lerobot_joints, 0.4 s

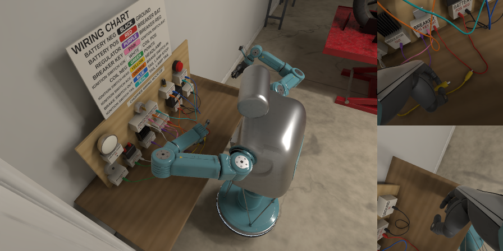R joints 146 116 -116 113 -81 86 -71, 393 -458 967, 44 80 -41, 9 -49 -87, 10, tips 17 29 107, 18 65 108, 7 43 74. L joints 113 33 -114 136 -116 66 -56, 367 62 862, -32 -29 -90, -92 -12 37, 1, tips 17 -35 106, 19 -56 108, 7 -45 62. Torso joints 226. Base. Camera 15 678 1927, 35 -52 -78, -87 -49 -6
{"right_j1.pos": 146.3, "right_j2.pos": 116.0, "right_j3.pos": -115.6, "right_j4.pos": 112.7, "right_j5.pos": -80.9, "right_j6.pos": 86.3, "right_j7.pos": -70.7, "right_grip.pos": 11, "right_thumb_x.pos": 17.5, "right_thumb_y.pos": 29.0, "right_thumb_z.pos": 106.5, "right_index_x.pos": 17.7, "right_index_y.pos": 65.1, "right_index_z.pos": 107.7, "right_middle_x.pos": 6.6, "right_middle_y.pos": 43.2, "right_middle_z.pos": 74.3, "left_j1.pos": 113.5, "left_j2.pos": 33.2, "left_j3.pos": -113.9, "left_j4.pos": 135.8, "left_j5.pos": -116.1, "left_j6.pos": 66.3, "left_j7.pos": -56.4, "left_grip.pos": 1, "left_thumb_x.pos": 17.4, "left_thumb_y.pos": -34.6, "left_thumb_z.pos": 105.8, "left_index_x.pos": 18.5, "left_index_y.pos": -56.4, "left_index_z.pos": 107.7, "left_middle_x.pos": 6.8, "left_middle_y.pos": -44.9, "left_middle_z.pos": 62.3, "t1.pos": 225.7, "forward.pos": 0.0, "left.pos": 0.0, "turn_left.pos": 0.0}

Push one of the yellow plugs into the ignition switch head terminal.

{"right_j1.pos": 146.3, "right_j2.pos": 116.0, "right_j3.pos": -115.6, "right_j4.pos": 112.8, "right_j5.pos": -80.9, "right_j6.pos": 86.3, "right_j7.pos": -70.7, "right_grip.pos": 11, "right_thumb_x.pos": 18.1, "right_thumb_y.pos": 28.6, "right_thumb_z.pos": 106.1, "right_index_x.pos": 17.4, "right_index_y.pos": 65.5, "right_index_z.pos": 107.6, "right_middle_x.pos": 6.6, "right_middle_y.pos": 43.3, "right_middle_z.pos": 73.7, "left_j1.pos": 120.6, "left_j2.pos": 47.6, "left_j3.pos": -111.3, "left_j4.pos": 138.4, "left_j5.pos": -97.0, "left_j6.pos": 66.1, "left_j7.pos": -61.4, "left_grip.pos": 0, "left_thumb_x.pos": 18.0, "left_thumb_y.pos": -40.8, "left_thumb_z.pos": 102.9, "left_index_x.pos": 19.6, "left_index_y.pos": -49.7, "left_index_z.pos": 104.3, "left_middle_x.pos": 6.8, "left_middle_y.pos": -45.0, "left_middle_z.pos": 62.2, "t1.pos": 225.6, "forward.pos": 0.0, "left.pos": 0.0, "turn_left.pos": 0.0}
